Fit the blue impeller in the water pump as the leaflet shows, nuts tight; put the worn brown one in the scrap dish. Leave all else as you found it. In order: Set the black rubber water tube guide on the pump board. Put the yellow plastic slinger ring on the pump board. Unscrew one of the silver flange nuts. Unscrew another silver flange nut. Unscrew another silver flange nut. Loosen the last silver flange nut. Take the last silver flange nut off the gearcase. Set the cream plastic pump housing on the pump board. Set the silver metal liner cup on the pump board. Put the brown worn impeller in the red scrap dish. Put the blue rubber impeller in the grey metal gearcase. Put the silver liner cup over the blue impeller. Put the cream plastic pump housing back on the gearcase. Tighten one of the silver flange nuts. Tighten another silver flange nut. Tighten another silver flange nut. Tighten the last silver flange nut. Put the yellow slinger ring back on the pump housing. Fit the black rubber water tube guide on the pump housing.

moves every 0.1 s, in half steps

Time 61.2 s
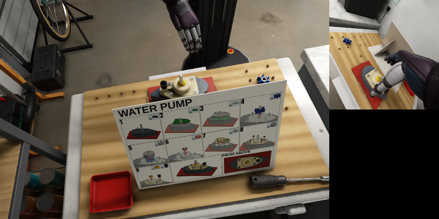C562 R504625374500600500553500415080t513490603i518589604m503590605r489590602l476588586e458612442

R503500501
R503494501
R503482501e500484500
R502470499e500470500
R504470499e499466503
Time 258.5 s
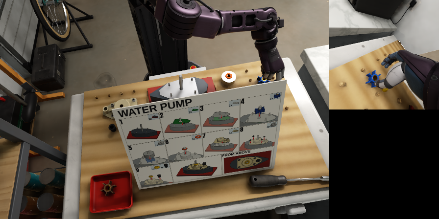C562 R573669366500600500545500411044t512511605i519568605m506568605r492534555l482533550e499603369

R488500498 B498517487
R488500500500496500500 B499517487
R488500500500494500500 B499517487
R490498498500494500500 B499517487
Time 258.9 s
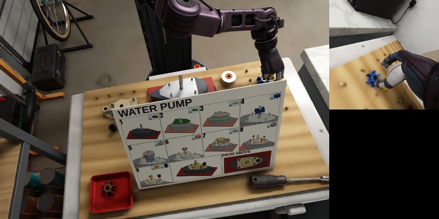C562 R573669366500600500545500411044t512511605i519568605m506568605r492534555l482533550e499603371

R490500498500494500500 B498517488
R488498500 B499516488
R490498500500496500500 B499515489
R490498498500496500500 B499515489
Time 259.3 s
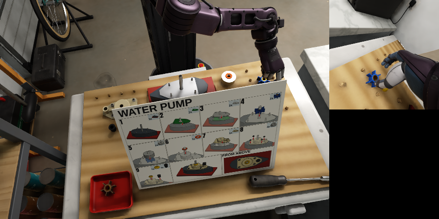C562 R573669366500600500545500410044t512511605i519568605m506568605r492534555l482533550e499603373

R490500498500496500500 B499514490
R492500500500496500500 B499512491
R494500500500496500500 B499510492
R492500499500496500500 B499509493
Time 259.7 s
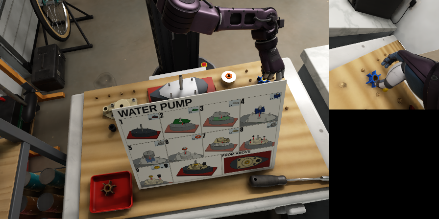C562 R573669366500600500545500411044t512511605i519568605m506568605r492534555l482533550e499602374

R492498501 B500508494
B500507495
R498500502 B500505497
R498500502500498500500 B499503498
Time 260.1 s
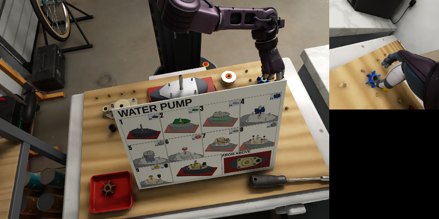C562 R573669366500600500544500410044t512511605i519568605m506568605r492534555l482533550e499602375

hold
hold
hold
hold
R502498502
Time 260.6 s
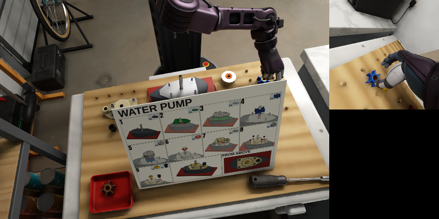C562 R572669366500600500545500411044t512511605i519568605m506568605r492534555l482533550e498602375

R502496502
hold
R502498502
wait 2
R500500502
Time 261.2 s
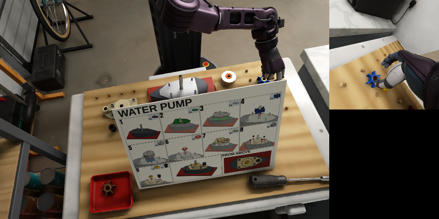C562 R573669366500600500545500411044t512511605i519568605m506568605r492534555l482533550e499602375

R498514504
R495538506500498500500
R495550506
R496546504
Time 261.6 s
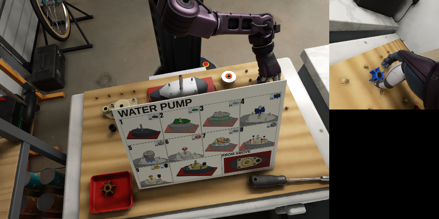C562 R572675366500600500546500411044t512511605i519568605m506568605r492534555l482533550e498606375

R500528502
R500514504
hold
hold
hold
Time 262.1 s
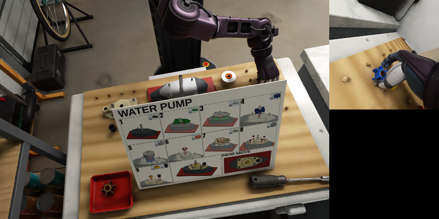C562 R572678367500600500546500411044t512511605i519568605m506568605r492534555l482533550e499609376

hold
hold
R500498502
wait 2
Rt500512500i500488500m500488500
Rt500504500i500498500m500498500
Rt500504500i500496500m500496500
Rt500505500i500495500m500495500
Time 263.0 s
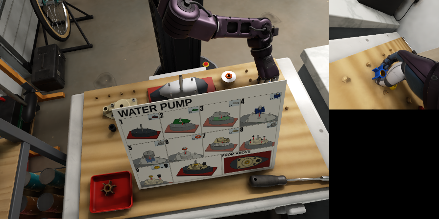C562 R572678367500600500546500411034t512516605i520563606m506563606r492534555l482533550e499609376

Rt500505500i500494500m500494500
Rt500505500i500494500m500494500
Rt501504499i500498499m500499499
Rt501509497i500497498m499497498r500500498l500500498
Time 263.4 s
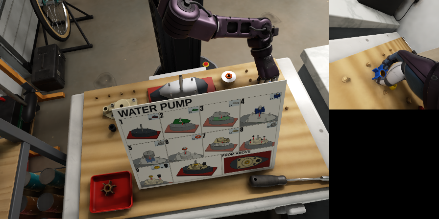C562 R572678367500600500546500411028t512518605i520558606m506559606r492534555l482533550e499609376

Rt501514496i500495498m499495497l501500498
Rt501513497r500500497
R500488502i499494499l501500498
R496466502r500500498e495474494
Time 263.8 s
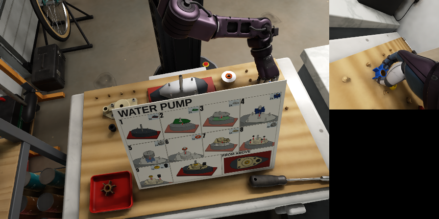C562 R572678367500600500546500411026t513520604i520559605m505559605r492534553l483533548e498608376

R474450498498504500500r500500498l500500498e475462486
R439444491498508500500e444456477
R408448486500512500500r499500498l500500498e423442472
R394450483500512500500e412432477
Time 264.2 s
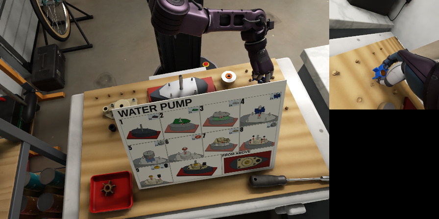C562 R562668365500600500542499409026t513520604i519558605m505559605r492534551l482533546e490600372

R392450483500512500500r500500498l500500498e412424485
R392450485500514502500e413428493
R392452485502514502500e406440500
R392450483500514502500t500511497r500501498l500501499e396454505
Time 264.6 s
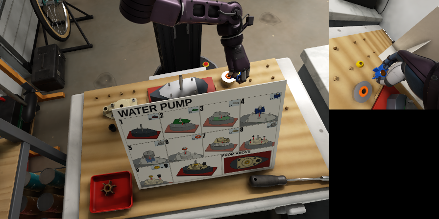C562 R541659362501600499534499406026t513520604i519558605m505559605r492534549l482533544e472587370

R392450483500514502500e389462512
R392450483500514502500e393464521
R394452485500514502500
R394452485500514502500
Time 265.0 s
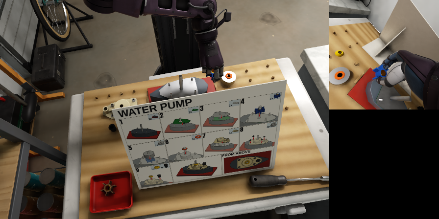C562 R521649358500600499525499403026t512520604i519558605m505559605r492535547l482534543e452580374

R394452485500512502500m500494499r499501499l500501499
R396454485500512500500e390490552
R413466487500510500500
R441488491500508502500
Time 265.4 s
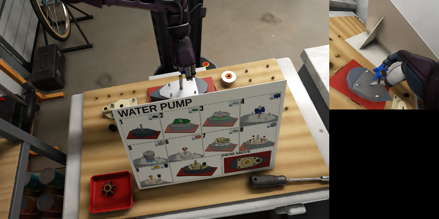C562 R501641355501600499518499402025t512520604i519558605m506559605r491536547l481535543e431578383

R470506497
R490508497500502502500
hold
hold
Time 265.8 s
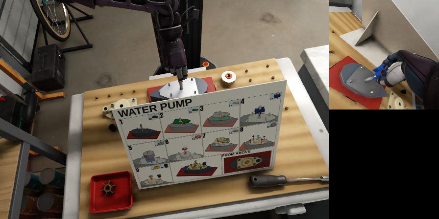C562 R497642354500600499516500401025t512520604i519558605m506559605r491536547l481535543e427580385

hold
R503504506498502502500
R503510508496502502500
R503510508
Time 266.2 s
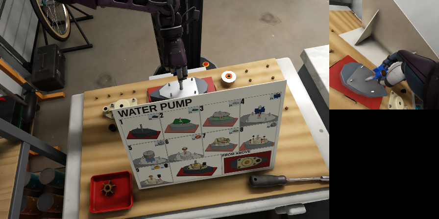C562 R497643355499600498515498401025t512520604i519558605m506559605r491536547l481535543e428580384

hold
hold
hold
R502502502
R502506502500498502500
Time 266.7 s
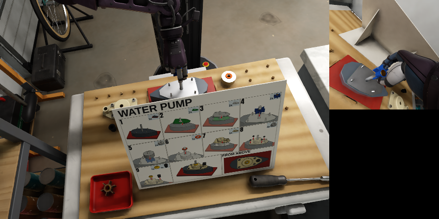C562 R497644355499600498515498401025t512520604i519558605m506559605r491536547l481535543e428580384

R502508502
R500510500
R500508500
hold
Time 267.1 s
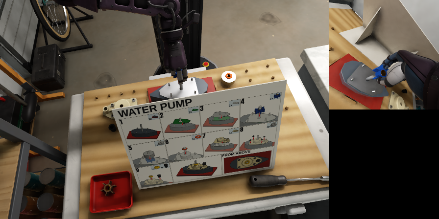C562 R497645355498600498516498401025t512520604i519558605m506559605r491536547l481535543e429581384

hold
Rt501511498i501495499m499493497r500501500
hold
R502502502
R502524504
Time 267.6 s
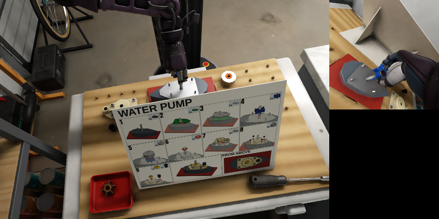C562 R497646355498600498516498401026t512520604i520558605m506559605r491536547l481535543e429581384

R502546504
R502562502e511526487
R502564502e513528487
R502556504e511526489
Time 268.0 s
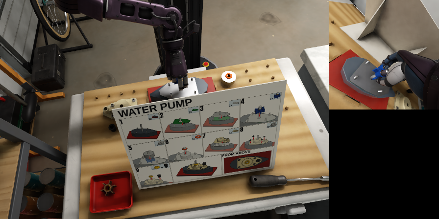C562 R497656355498600498516498401026t512520604i520558605m505559605r491536547l481535543e431586381

R502544504e505526494
R502530504e502520496
R500520504e500514498
R500510502t503512497m499494498e504502498
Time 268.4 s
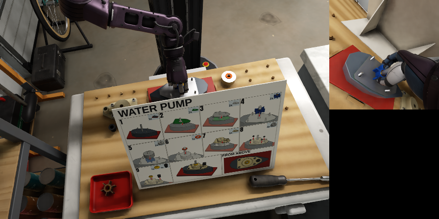C562 R497663355498600498516498401026t512520604i520558605m505559605r491536547l481535543e432590380

hold
hold
hold
Rt501508498i499496499m500495499
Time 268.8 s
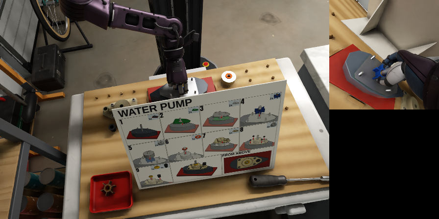C562 R497664355498600498516498401026t513520604i520559605m505559605r491536547l481535543e433590380

Rt500503500i500498500m500498500
Rt500499500i500501500m500501500
Rt500497500i501503500m500503500
Rt500495500i500505500m500505500
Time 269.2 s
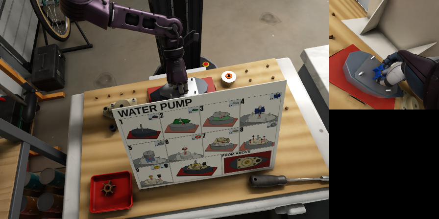C562 R497664355498600498516498401029t512519604i520560605m505561605r491536547l481535543e433590380

Rt500493500i500507500m500507500r500499504l500499503
Rt500495500i500505500m500504500r500499503
Rr500498506l501498505
R502496502r500500503l500500503
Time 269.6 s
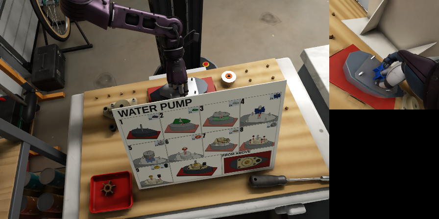C562 R497664355498600498516498401041t512513604i520566605m505567605r491535550l481534546e433590380

R502482502r500501503
R502462502r500500502l500500501
R500438502r500500502l500500501
R500420502
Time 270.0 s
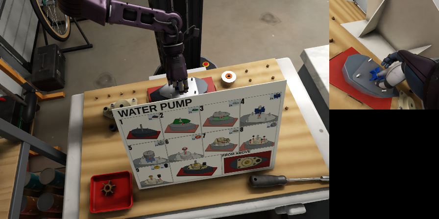C562 R497657355498600498516498401041t512513604i520567605m505567605r491535554l481534548e431587381

R502408502r500500501l501500501
R502410502r500499501e484452521
R502438502e491466515
R502472502
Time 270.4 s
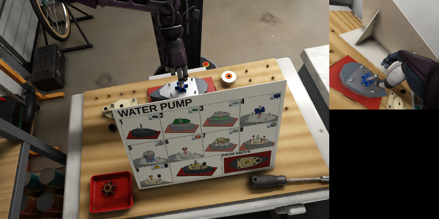C562 R497641355498600498516498401041t512513604i520567605m505567605r491534555l482534549e428579385

Rl500499501
hold
R502500502
hold
hold
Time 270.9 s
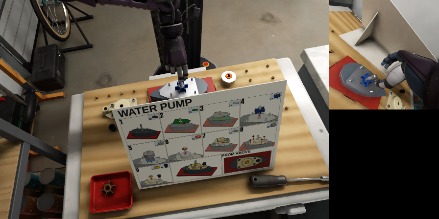C562 R497641355498600498516498401041t512513604i520567605m505567605r491534555l482533550e428579385

hold
R502500502
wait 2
R538520517500494500500t500488500i500512500m500512500
R573542530500488498500t500487500
R598558538502484498500m500511500
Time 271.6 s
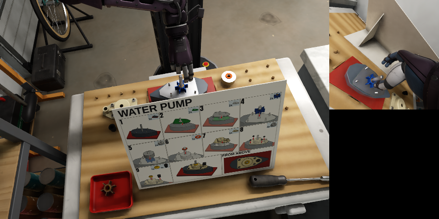C562 R503645358498600498519498402058t512505605i520575606m506575605r491534555l482533550e435579381

R600560538502484500500e602518453
R596558538502484500500e601524459
R594558538502484498500i500501500e606530469
R594556538502484498500
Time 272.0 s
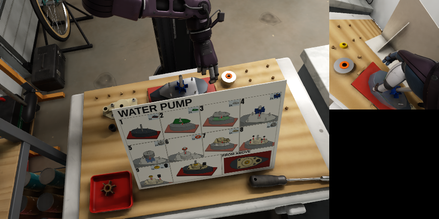C562 R522656364499600499530500404067t512500604i520578605m506579605r491534555l482533550e455584372

R594556538500484498500
R587550537500484498500
R575544532500486498500
R546528520e548520500
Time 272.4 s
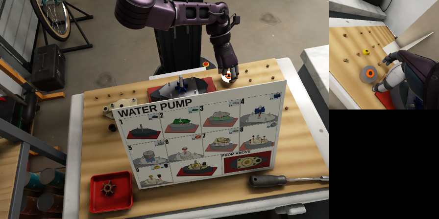C562 R538666371499600500539500408067t512499604i520579605m506579605r491534555l482533550e472592370

Re520506500
R504500504
hold
hold
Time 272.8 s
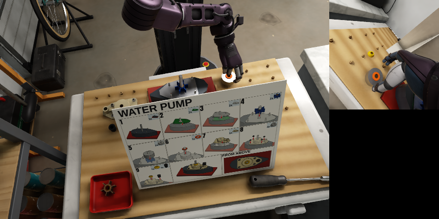C562 R541668372500600500540500409067t512499604i520579605m506579605r491534555l482533550e475593370

R500526500
R498548500500498500500
R498554500
R498538502
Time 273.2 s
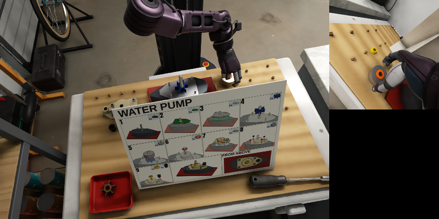C562 R541675371500600500541500409067t512499604i520579605m506579605r491534555l482533550e475599370

R500520502
hold
hold
hold
Rt500513500i500488500m500488500
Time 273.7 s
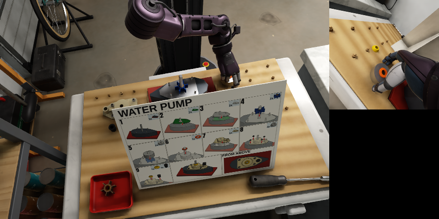C562 R540677371500600500541500409067t512500604i520579605m506579605r491534555l482533550e476601370

hold
Rt500512500i500489500m500488500
Rt500504500i499499500m500498500
Rt501509500i499498500m500497499r500500498l500501499
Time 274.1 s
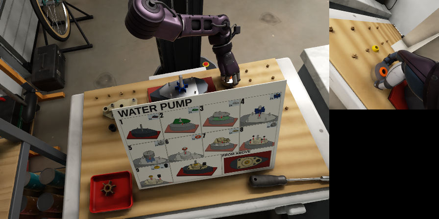C562 R540677371500600500541500409048t512509605i520569606m506569606r491534555l482533550e476601370

Rt501515498i499495499m500495498l501500498
R500488502r500500497
R496466502t501516497i500491499m500492498l501500498e494472499
R476444502t500515498m500491499r500500498l501500498
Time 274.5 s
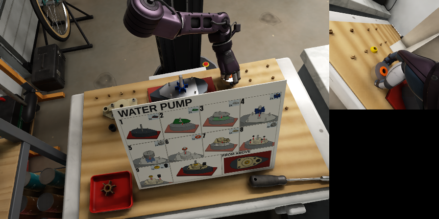C562 R540674371500600500541500409046t513511604i520569605m506570605r492534552l482533547e475599370

R446432501r500500498
R420428499r500500498l500500498e408442506
R407426496e391440515
R405428490r500500498l500500498e382442526
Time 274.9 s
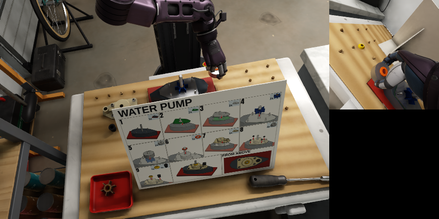C562 R525660370501600499541499409046t512510604i521568605m506569605r492534550l482533545e460588371

R406428482e375450539
R407428474e374456551
R409430470t501516498r500501498l500501499e377464563
R417432463e383486566
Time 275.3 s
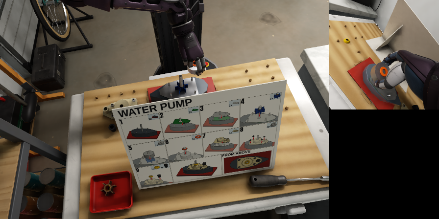C562 R506647365501600500541499409045t512510604i521568605m506569605r492534548l482533544e436580380

R426436452e399510563
R445456448
R468488457500502502500
R490508473
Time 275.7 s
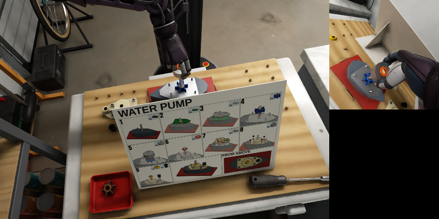C562 R496640356500600500541500409045t512510604i521568605m506569605r492535548l482534544e421581389

R501510486
hold
hold
hold
R500516504
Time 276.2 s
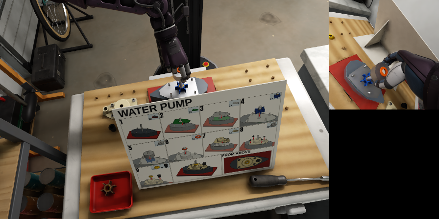C562 R496641355500600500541500409045t512510604i521568605m506569605r492535548l482534544e422582389

R501532506
R501538506498500502500
R501530506
R502518504
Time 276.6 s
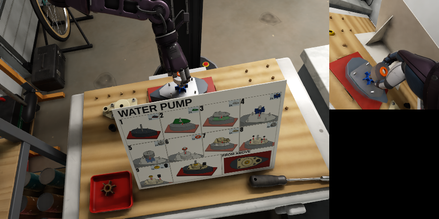C562 R496648356499600499540500409045t512510604i521568605m506569605r492535548l482534544e423585388

hold
hold
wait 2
R500502502t502516498r500501499l500501499
R500506502
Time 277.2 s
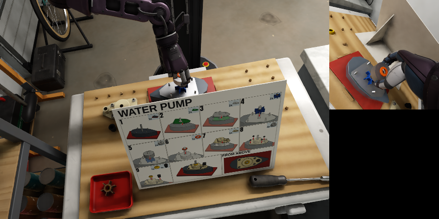C562 R496649356499600499541500409045t512510604i521568605m506569605r492535548l482534543e423585387

R500508502500500502500
R502508500
R502508500
R502508502
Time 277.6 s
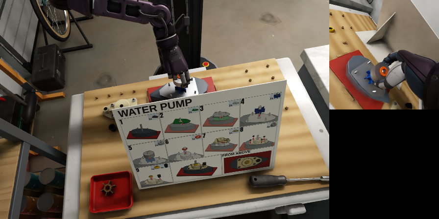C562 R496651356498600499540500409046t513510604i521568605m506569605r492535547l482535543e423586387

hold
R502502502
R502500502
hold
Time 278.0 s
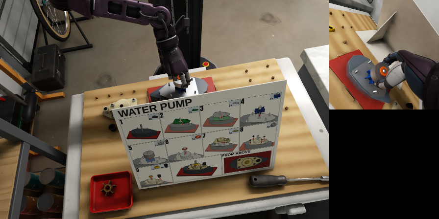C562 R496651356498600499541500409046t513510604i521568605m506569605r492535547l482535543e423586387

hold
R502520504500498500500
R502538504
R500534504e502524496
R500514502e498516500
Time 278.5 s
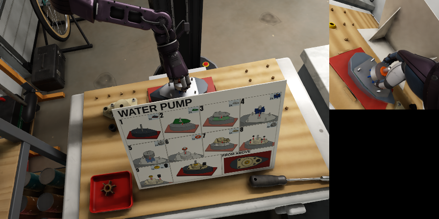C562 R496657356498600500541500409046t513510604i521568605m506569605r492535547l482535543e424589386

Re498508502
hold
R502498502
R502500502
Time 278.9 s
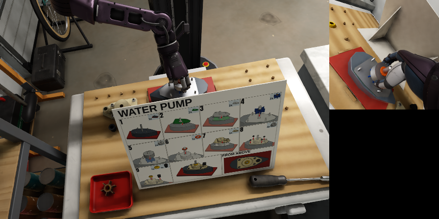C562 R496657356498600499541500409046t513510604i521568605m506569605r492535547l482535543e424590386

R502502502
R502504502500502500500
R502506502
R502506502
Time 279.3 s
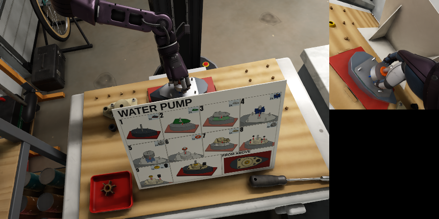C562 R496658356498600500541500409046t513510604i521568605m506569605r492535547l482535543e424590385

hold
hold
hold
R502510502
R502522502
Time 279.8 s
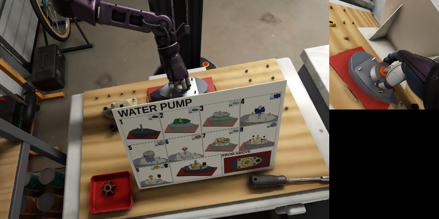C562 R496659356498600499541500409046t513510604i521568605m506569605r492535547l482535543e424591385

R502524502
R502518502
hold
R500502502
